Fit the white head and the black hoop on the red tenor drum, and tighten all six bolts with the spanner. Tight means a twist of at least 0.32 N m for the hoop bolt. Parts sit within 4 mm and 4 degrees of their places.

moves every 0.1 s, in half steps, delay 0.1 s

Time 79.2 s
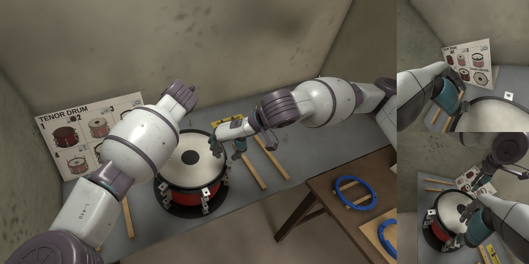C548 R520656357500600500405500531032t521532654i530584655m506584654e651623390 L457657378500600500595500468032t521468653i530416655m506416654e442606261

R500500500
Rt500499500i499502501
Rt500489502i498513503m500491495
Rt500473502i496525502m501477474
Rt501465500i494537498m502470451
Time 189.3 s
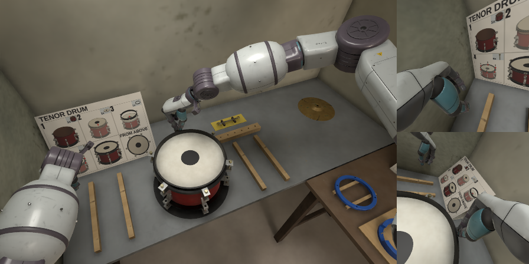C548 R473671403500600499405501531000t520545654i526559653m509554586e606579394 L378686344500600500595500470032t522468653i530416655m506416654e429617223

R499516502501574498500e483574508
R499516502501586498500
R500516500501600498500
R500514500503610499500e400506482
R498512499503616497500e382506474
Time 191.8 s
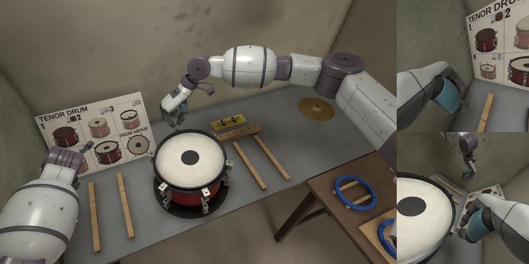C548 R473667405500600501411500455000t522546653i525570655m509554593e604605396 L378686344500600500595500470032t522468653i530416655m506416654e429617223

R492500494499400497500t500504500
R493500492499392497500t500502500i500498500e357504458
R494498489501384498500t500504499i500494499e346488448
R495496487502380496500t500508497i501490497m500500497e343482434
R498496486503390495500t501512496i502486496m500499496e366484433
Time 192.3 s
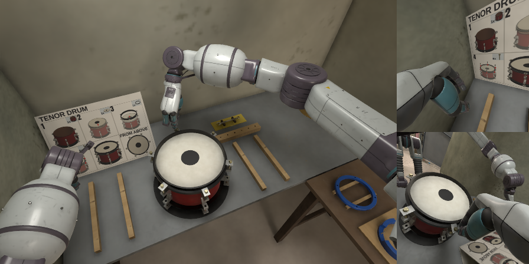C548 R471667404498600500482499402000t522549653i525566655m509554593e574608387 L378686344500600500595500470032t522468653i530416655m506416654e429617223

R497494488503412495500t501512496e402484446
R502498490503426495500m500500496e431478459
R503498493502436496500m500500496e449462467
R502494496502458496500m500500496e468464479
Rm500500496
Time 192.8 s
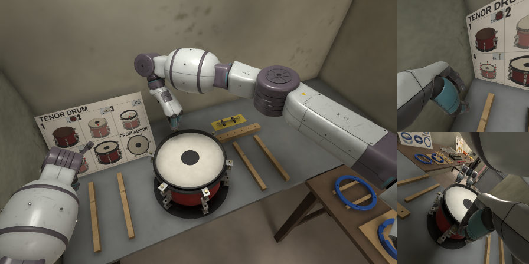C548 R472667401499600500557500418000t521549653i525564655m509554587e552603376 L378686344500600500595500470032t522468653i530416655m506416654e429617223

Rm500500496
Rm500500496
Rm500501497
Rm500501498
R505508504m500501498
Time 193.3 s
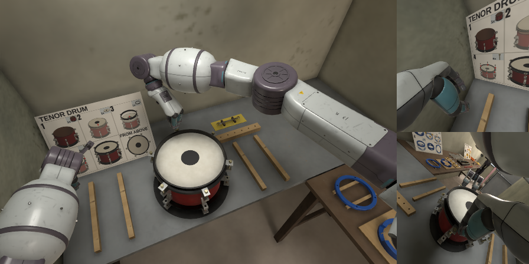C548 R472666401500600500562500422000t521549653i525564655m509554581e550601374 L378686344500600500595500470032t522468653i530416655m506416654e429618223

R515522511m500501498
R516532512500504500500m500501499
R510532507500508500500
R501522503500534500500e522512510
R499520502500578500500e555514534
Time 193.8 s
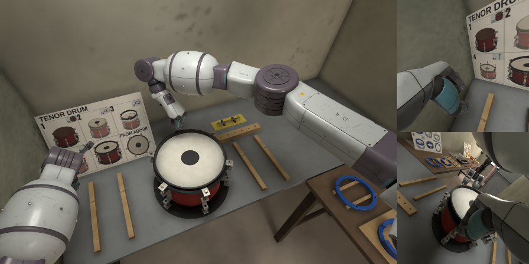C548 R474671402500600500560500420000t521549653i525564655m509555579e552603376 L378686344500600500595500470032t522468653i530416655m506416654e429618223

R498518504499610502500e596514558
R499518506499620502500e630512567
R499518506497620503500e645508563
R500518504497618503500e647502555
R500518504498612504500e641492543
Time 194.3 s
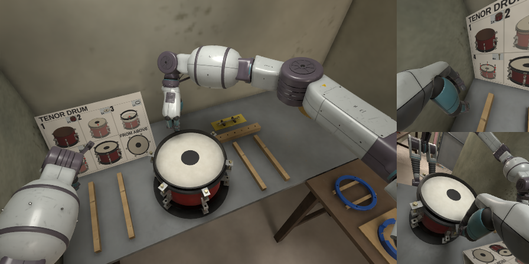C548 R473671402502600502476502403000t521549653i525564655m509556579e575604388 L378686344500600500595500470032t522468653i530416655m506416654e429618223

R500518504497602505500e624484531
R502518505499594506500e603474521
R502516505500582504500e576466513
R500516504498570504500e555460506
R501518503498562504500e537454502
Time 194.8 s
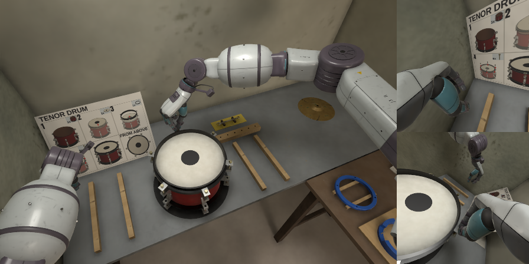C548 R473671403502600501410502457000t521549653i525564655m509556579e602596395 L378686344500600500595500470032t522468653i530416655m506416654e429617223

R501516503501560503500
R501516503501558503500
R501516503500554500500
R501516503500552500500e491454491
R501518503500550500500e499486497
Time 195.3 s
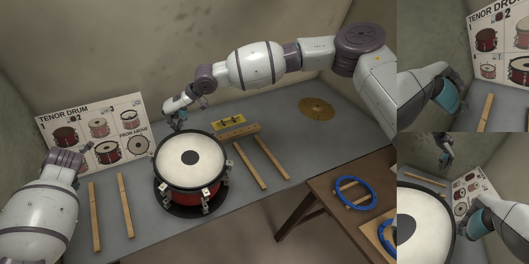C548 R473671403500600500400500505000t521549653i525564655m509556579e607581394 L378686344500600500595500470032t522468653i530416655m506416654e429617223

R501518503501552498500e503518503
R501518503501562498500e500554509
R501518503503570499500e498572510
R501516503502576501500e481572507
R501518503501588498500
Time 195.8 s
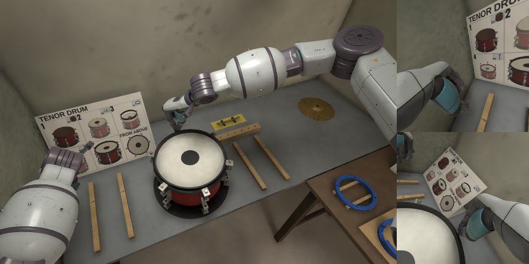C548 R473671403500600499418500558000t520549653i525564655m509556579e607586395 L378686344500600500595500470032t522468653i530416655m506416654e429617223

R501518503501600498500
R500516500502610496500e398508481
R500516500502616496500e387506474
R500508500504590495500
R500494500504544495500
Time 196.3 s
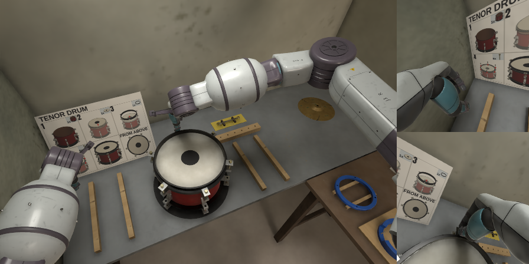C548 R474671404498600498484502599000t520549653i525564655m509556579e589592392 L378686344500600500595500470032t522468653i530416655m506416654e429618223

R499488502502482496500
R501484503501426498500e571484518
R505486503500394500500t502509497i502491497m500500501e602486523
R505490503500388500500t501502499i500500499m500499506e605494520
R503498503499396502500t501494500i498512501m500500507e594504515
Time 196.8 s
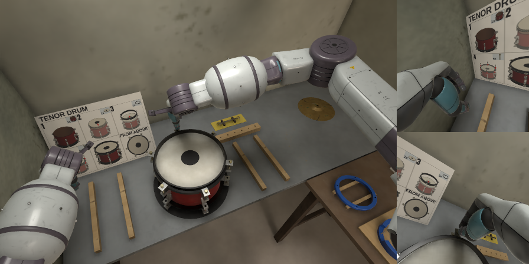C548 R474669404501600500480500598000t521549653i525564655m509556579e594590394 L378686344500600500595500470032t522468653i530416655m506416654e429617223

R498500504498410504500t500491500i498511500m500498510e571496509
R497500503498422504500m500499509
R497496503498428504500m500500503e536500503
R499500502496432503500m500500503
R498498504496436503500m500501502
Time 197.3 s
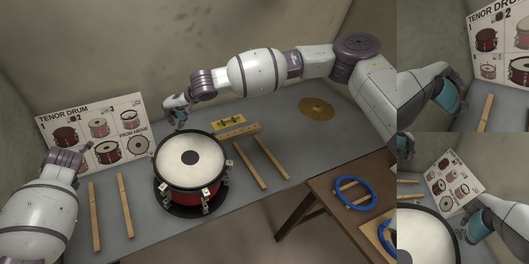C548 R474668404501600501411501546003t521541653i524575655m509554591e610590396 L378686344500600500595500470032t522468653i530416655m506416654e429617223

R496498503499438502500
R494498504499440502500t500501500i500499500
R495500502497436501500t501504500i501495500e487562500
R496500500497432501500
R497500501497430501500t500504500i500495500
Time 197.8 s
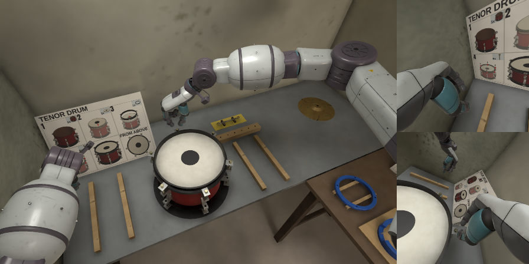C548 R473667405500600501400500497004t521541653i524575655m509555593e610598396 L378686344500600500595500470032t522468653i530416655m506416654e429617223

R496500500498426499500t500503500i501495500
R495500497499418497500t500503500i501495500e420530487
R492500494499408497500t500503500i501495500
R490500493499398497500t500503501e374510468
R491498491499390497500t500503501e356498455
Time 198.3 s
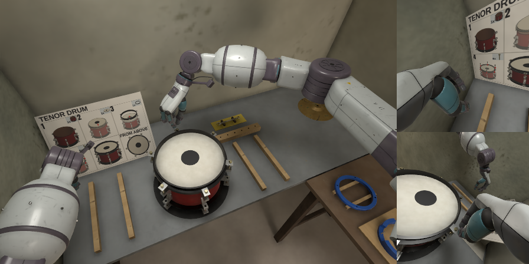C548 R472667404500600501431500428000t522547653i525567655m509555593e594609394 L378686344500600500595500470032t522468653i530416655m506416654e429618223

R494496489501384498500t500504500e345490445
R495498487502380496500t500504499i500496499m500500499e346486433
R497496488502392496500e369482435
R499496488503414495500t500505498i500494498m500500498e405482447
R504494491503428495500t500506498i501493498m500499497e434472461
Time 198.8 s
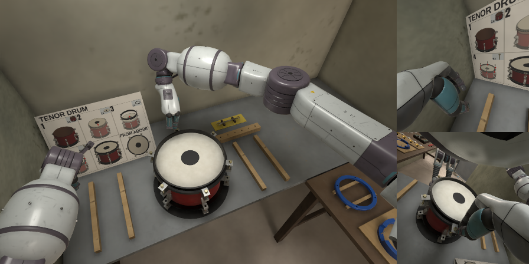C548 R471667402498600499524500403000t521549654i525566655m509555592e560607381 L378686344500600500595500470032t522468653i530416655m506416654e429618223

R505498494503438495500t501509497i502491497m500500496e451460468
R502496496502462496500t501513496i502487496m500500496e470464479
Rt501511497i502490497m500500496
R500500500t502512496i502488496m500500496
Rt501507498i501493498m500500496
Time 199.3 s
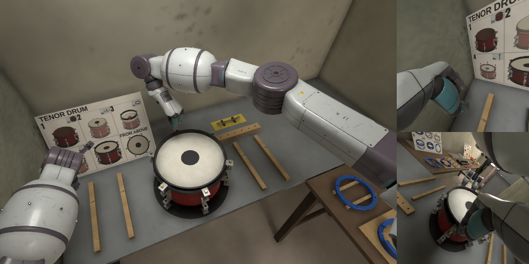C548 R472666401500600499562500422000t521550653i525565655m509555587e550601374 L378686344500600500595500470032t522468653i530416655m506416654e429617223

Rt501504499i500497499m500500498
Rm500500502
R502502501t500504499m500500504
R510514507t500502499i500499500m500500505
R516528514i500501500m500500505
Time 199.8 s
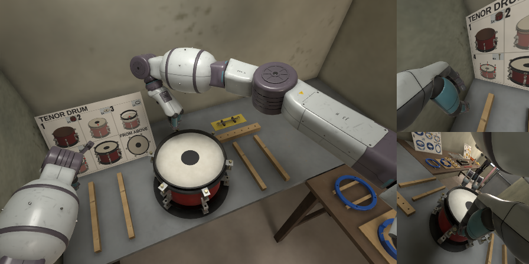C548 R472667401500600500562500422000t521549654i525564655m509554586e550601374 L378686344500600500595500470032t522468653i530416655m506416654e429617223

R514532513500504500500t501505499i500498500
R506528505500518500500t502514496i502487496m500500499
R500518500502556501500m500500496
R499520502502596501500t501505499i500496499e578514550
R498520504499616502500t501502500i500501501e612510563
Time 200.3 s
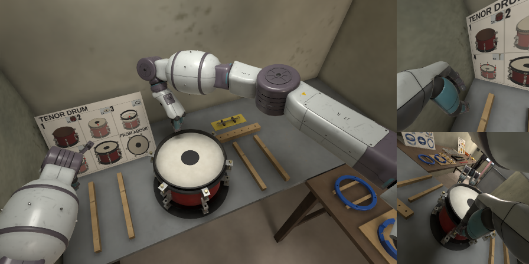C548 R474671402500600501547501412000t520549654i525563655m509555588e555604377 L378686344500600500595500470032t522468653i530416655m506416654e429617223

R499518506497620501500m500500502e633508564
R499518506497620503500t501505499i500498500m500500504e647506559
R497518505497616503500t502511497i501490497m500500501e645498548
R500518504497608505500m500500496e633488537
R500518504497598505500t501502499i500499499m500500496e612478525
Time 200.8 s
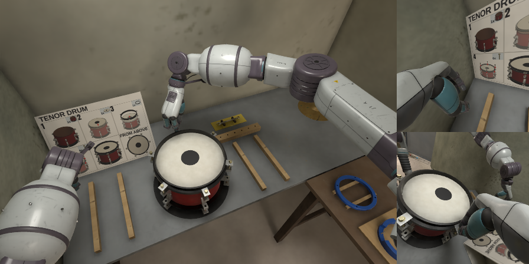C548 R473671403502600501448502415000t520550654i525565655m509554589e586602392 L378686344500600500595500470032t522468653i530416655m506416654e429617223

R500518504497588505500t502501499i500501500m500500501e592470516
R500518504498576504500m500500504e566466509
R500518504500566504500t502503499m500500505e547458504
R501516503501560503500t501506499i500499500m500500504e527446499
R503516504499558502500t501508499i500499500m500500502e513440495
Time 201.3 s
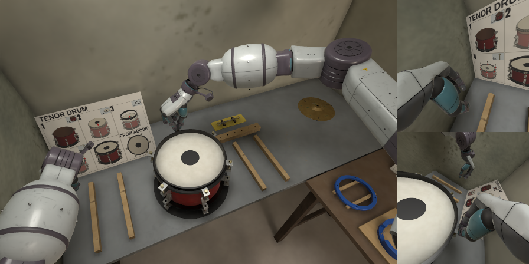C548 R473671403501600500403501474000t520547654i526562654m509554589e605592396 L378686344500600500595500470032t522468653i530416655m506416654e429618223

R501516503499556502500t501507499
R501518503502552501500
R501518503502552501500t502503499i500501500e492470494
R501518503501552498500e502504501
R501518503501556498500e503542508
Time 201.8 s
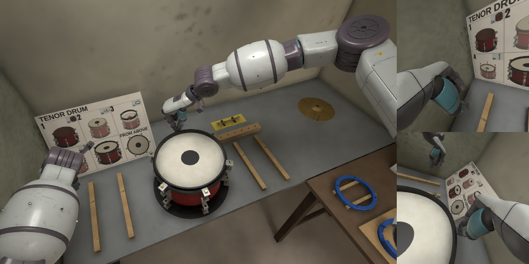C548 R473671403500600500402500518000t520548654i525564655m509554592e606578394 L378686344500600500595500470032t522468653i530416655m506416654e429617223

R501518503500566500500e499566511
R501518503500574500500m500500501e491578509
R502518501503580499500e468560503
R502518501503594499500e435530494
R500518500501606498500e412508485
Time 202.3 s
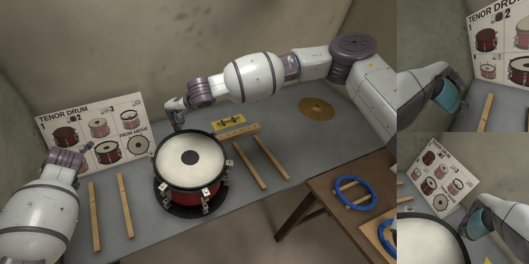C548 R474671404499600499433500574000t520547654i526563655m509554592e604590395 L378686344500600500595500470032t522468653i530416655m506416654e429617223

R500516500502614496500e389508477
R500514500502608496500e391510474
R500498500502568496500
R500488500503516495500
R499484502502452496500
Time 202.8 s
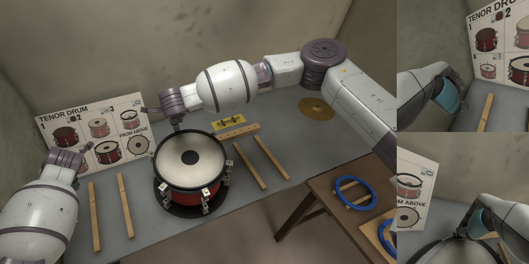C548 R474671404498600499512501599000t519548654i526562654m509554592e584592391 L378686344500600500595500470032t522468653i530416655m506416654e429618223

R501486503501406498500e589486522
R505490503502388501500t502501499i499505501e606492523
R504494502501390503500t502496499i498513502e600498518
R501498503498404504500t502494499i499507499e581496511
R498498504497418503500i498512500e561494506
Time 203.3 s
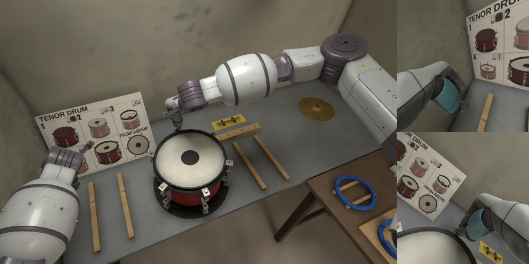C548 R474668404501600501444500583000t520546654i525564655m509554592e601590395 L378686344500600500595500470032t522468653i530416655m506416654e429617223

R497498503497426503500
R497500501496430503500
R498500504498434504500e521514503
R498500504498436504500
R496498503497438501500
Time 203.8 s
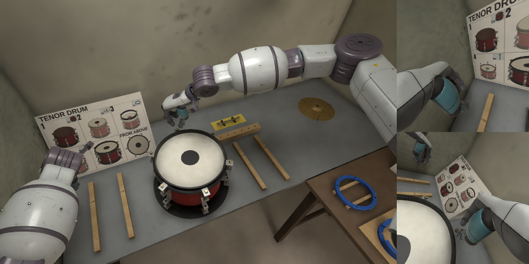C548 R474668404501600501404501529003t521541653i524575655m509554592e611590396 L378686344500600500595500470032t522468653i530416655m506416654e429617223

R496498500497438501500t500503500i500497500e492558503
R496500500497434501500t500504500i501495500
R497502501497432501500
R494498499497430501500t500504500i501495500
R495500497498422499500t500503500i501495500
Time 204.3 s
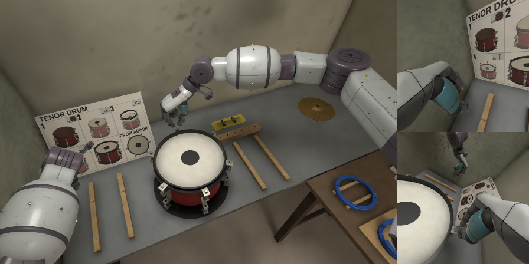C548 R473667405500600501404500472000t522544653i524572655m509554592e608602396 L378686344500600500595500470032t522468653i530416655m506416654e429618223

R494500495499412497500t500503500e406528483
R492500494499404497500t500503500i500495500e384514475
R490498493499394497500t500503500i500497500e364504461
R493498490499386497500t500504500e347498449
R495498487500380496500t500502500i501496499e342490436
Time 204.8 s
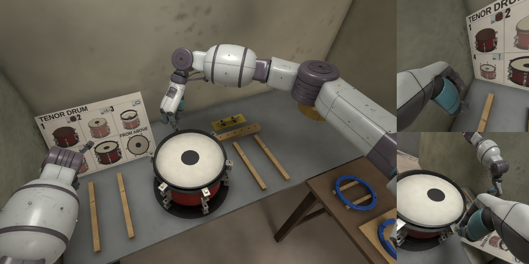C548 R472667404499600501454500411000t522548653i525566656m509554592e584609391 L378686344500600500595500470032t522468653i530416655m506416654e429617223

R497498488502384496500t500506498i501494498m500500498e356484431
R497496488502404496500t500508498i501493498m500500496e389484440
R501492489503422495500t501512496i502489496e422480455
R504498491503430495500t501513496i502488496m500500496e442466464
R504498495502448496500t501511496i501489496m500500496e461460475
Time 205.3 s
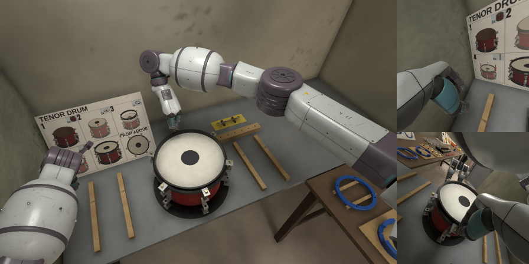C548 R471667402498600499537500407000t521549653i525565655m509554590e554606377 L377686344500600500595500470032t522468653i530416655m506416654e429617223

Rt501512496i501488496m500500496
Rt501508497i501491497m500500496
R500504500t502512496i502488496m500500496
Rt501507498i501494498
R501502503t501505499i500498499m500500501
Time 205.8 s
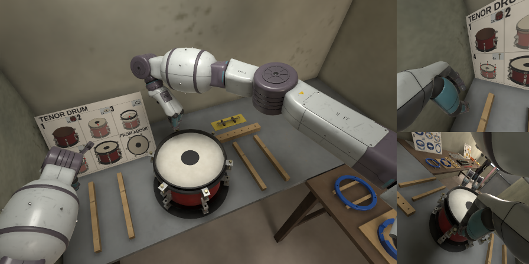C548 R472666401500600500562500422000t521549653i525563655m509554583e550601374 L378686344500600500595500470032t522468653i530416655m506416654e429617223

R510514507m500500504
R517526510t501504499i500499500m500500506
R514532509500504500500t501504499i500501500m500500506
R505530504500518500500m500500505
R499518502500556500500t501505499i500499500m500500504e536512523
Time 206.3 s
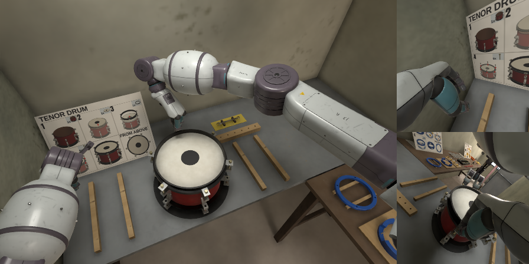C548 R474671402500600500561500421000t521548654i525564655m509554588e552603375 L378686344500600500595500470032t522468653i530416655m506416654e429617223

R497518501500596500500t501511497i501491497m500500498e577512547
R497518505500616500500t501510498i501493498m500500496e613512561
R499518506499620502500e637508566
R497516505498620504500m500500497e648502560
R497516505497616505500t502509497e646496550
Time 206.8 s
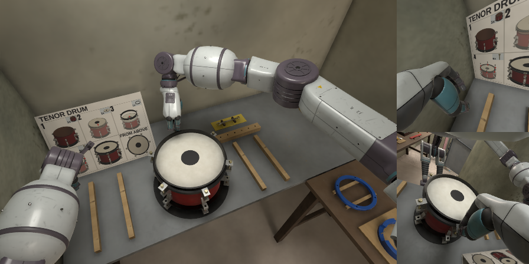C548 R474671402502600502487502401000t520548654i525563655m509554587e571604387 L378686344500600500595500470032t522468653i530416655m506416654e429617223

R499516506497608505500e633488537
R500516504497598505500e613478526
R500516504497588505500e592468516
R500516504500576504500e566464509
R500516504500566504500e545456503
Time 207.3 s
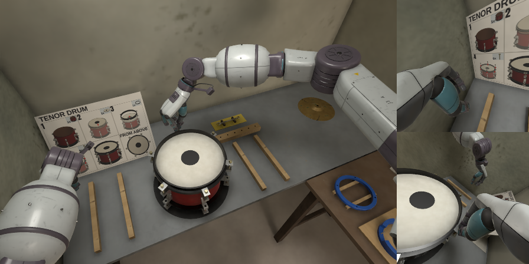C548 R473671403502600500416502445000t520547654i526562654m509554585e600597395 L378686344500600500595500470032t522468653i530416655m506416654e429618223

R500516504500560504500e531448499
R500516504499558502500t501504499i499503501m500500502e511436494
R500516504500556500500t502510497i501494498m500500501e500436491
R501516503500552500500e492442490
R501516503502550501500m500500499e494466493
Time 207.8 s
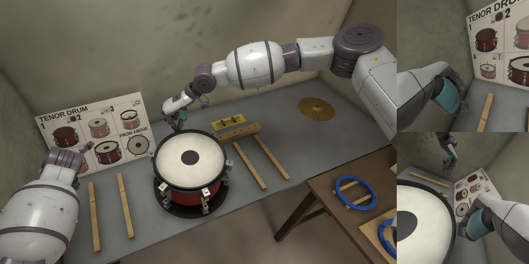C548 R473671403500600499400500504000t520547654i525562654m509554587e606582394 L378686344500600500595500470032t522468653i530416655m506416654e429617223

R501516503503550499500t501506499i500501500m500500501e500500500
R501516503501554498500m500500503e499534506
R500516504500564500500t502510498i500496499e499564511
R500516504502572501500t502514496i501491497m500500499e493578510
R500516504503580499500m500500496e471564504
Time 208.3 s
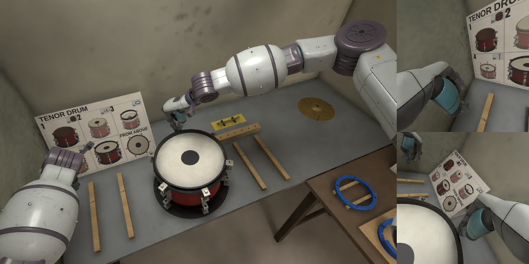C548 R473671403500600499414501551000t520548654i525564655m509554589e607583395 L378686344500600500595500470032t522468653i530416655m506416654e429617223

R500516504501594498500t503511497i501494498e441528495
R501516503501606498500m500500496e414510486
R499516502502614496500e391508478
R499514502503610495500m500501498e385514473
R498498499504572495500e420504478
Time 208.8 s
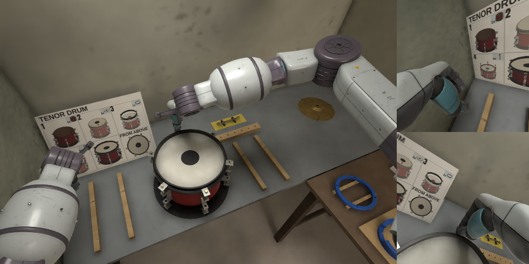C548 R474671404498600498472501596000t519549654i525563655m509554584e592591393 L378686344500600500595500470032t522468653i530416655m506416654e429617223

R500488500503522497500
R501484503501458498500t504508497
R503484503501410498500t503508498e587482521
R505488503502390501500t503504498i500498499m500499503e604486522
R504494502499390502500t503497500i499507501m500499507e602498519
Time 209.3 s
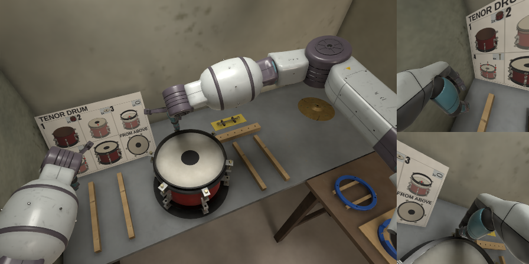C548 R474669404501600499482501598000t519550653i525564655m509555583e591590393 L378686344500600500595500470032t522468653i530416655m506416654e429617223

R501500503499402502500t503492500i499512501m500499509e584502513
R497500503498416504500t502492500i498513501m500500507e563496507
R497498503498424504500i499506499
R497498501496428503500t500497500
R498496504496434503500e519510502
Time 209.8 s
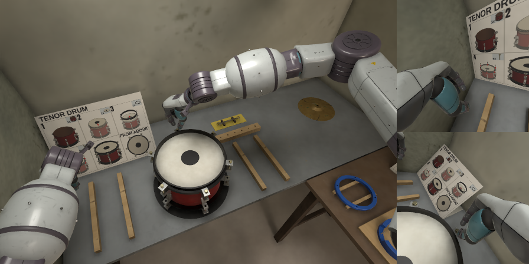C548 R474668404501600501419501558001t521543653i524576656m509554592e609589396 L378686344500600500595500470032t522468653i530416655m506416654e429617223

R498498504496438503500
R496498503499438502500
R496502500499438502500t500503500i500499500e494560504
R496500500497434501500t500505500i500497501
R496502500497432501500t500505500
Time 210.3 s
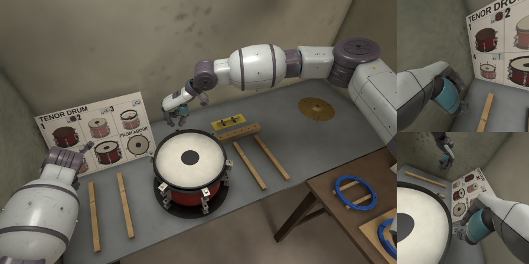C548 R473667405500600501400500497003t521541653i524575654m509554592e610595396 L378686344500600500595500470032t522468653i530416655m506416654e429617223

R494496499498430499500t500505500i500496500
R495498497498422499500t500505500i501493500
R493498497498412499500
R493500497498404499500t500504500i501494500e387520476
R492500494499396497500t500504499i501495498e367504464
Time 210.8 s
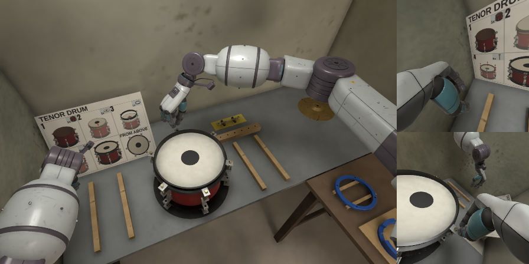C548 R472667405499600501424500435000t521549653i524568656m509554592e597608394 L378686344500600500595500470032t522468653i530416655m506416654e429617223

R492498489500388496500t501509498i502491497m500500497e349494450
R493496486502380496500t500506499i500495499m500500496e339488438
R495494487502382496500t500503499i499501500m500500498e351484431
R499494488502402496500t500503499i499501500m500500501e384482442
R501496489503420495500m500500503e418482453
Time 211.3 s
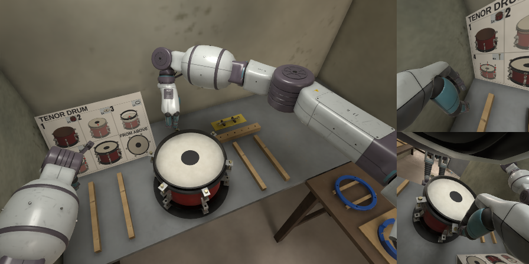C548 R471667403498600500504500400000t521548654i525564655m509554589e563607382 L378686344500600500595500470032t522468653i530416655m506416654e429617223

R504498491503430495500e440468463
R502498492502446496500e458462472
R499494497502472496500e475472482
Rm500500501
R502504501501500498500
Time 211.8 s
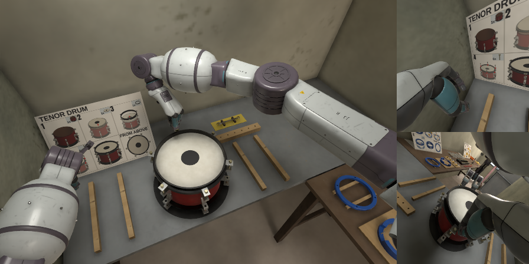C548 R472666401499600500562500422000t521548654i525564655m509554592e550601374 L378686344500600500595500470032t522468653i530416655m506416654e429617223

hold
hold
R508514506
R515526511
R513534510500506500500
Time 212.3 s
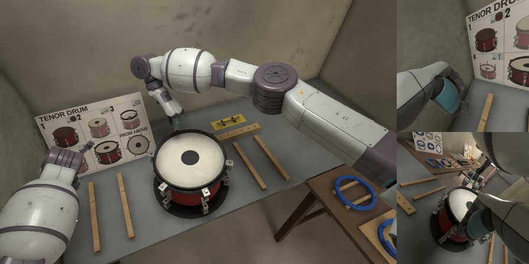C548 R472667401500600500562500422000t521548654i525564655m509554593e550601375 L378686344500600500595500470032t522468653i530416655m506416654e429617223

R505528504500518500500
R501518503500556500500t502517495i502487495m500500499e538514522
R499518502500596500500t501513497i501492498m500499496e577514547
R498516504499616502500i501494498e616512563
R499516506499620502500m500500496e639508567
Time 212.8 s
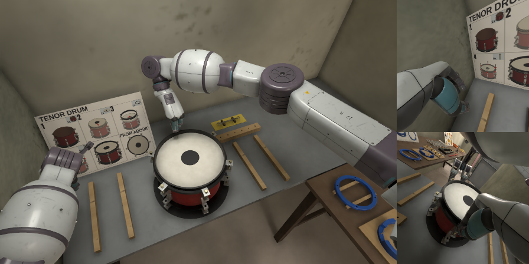C548 R474671402501600501539501408000t520548654i525562654m509554592e558604380 L378686344500600500595500470032t522468653i530416655m506416654e429617223

R499516506498620504500m500500497e650502561
R500516504496616505500m500501497e646496550
R500516504497608505500e633488537
R498516504497598505500e612478525
R498516504498588504500m500500499e590470515
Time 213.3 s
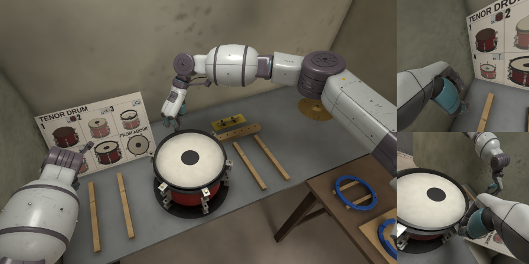C548 R473671403502600501433502426000t520548655i526562654m509554586e592601393 L378686344500600500595500470032t522468653i530416655m506416654e429617223

R498516504498576504500e565462508
R499516502500566504500e547456504
R499516502501560503500e531448499
R501516503501558503500e518440495
R498516504501556503500e500434491
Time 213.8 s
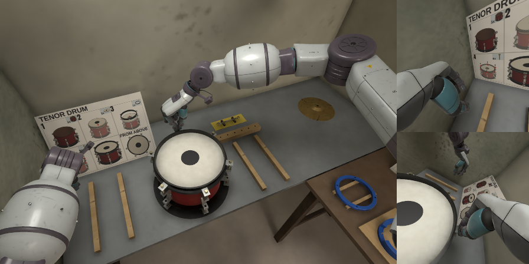C548 R473671403501600500401501484000t520547655i526561654m509554585e606589395 L378686344500600500595500470032t522468653i530416655m506416654e429618223

R499516502500552500500e492442490
R499516502500552500500e492470494
R499516502500552500500e502504501
R499516502501556498500e506536507
R498516504501566498500e498564510
